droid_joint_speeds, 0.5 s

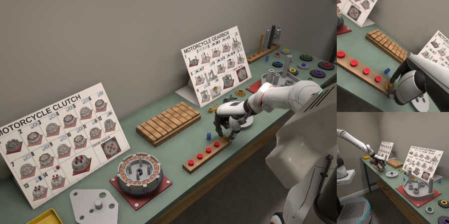R joints 20 4 122 36 40 -87, 568 -72 888, 0 0 -100, 92 39 0, 10, tips 21 44 176, 22 89 178, 9 62 106, -14 57 93, -30 55 85. Torso joints 415. Base. Camera -196 434 1727, 74 -25 -63, -33 -95 -1

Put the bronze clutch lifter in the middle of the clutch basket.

[0.00, 0.00, 0.00, 0.00, 0.00, 0.01, 0.97, 0.000, 0.008, 0.000, 0.001, -0.008, 0.000, 0.000, 0.000, 0.000, 0.000, 0.000, 0.000, 0.000, 0.000, 0.000, 0.000, 0.000, 0.000, 0.000]
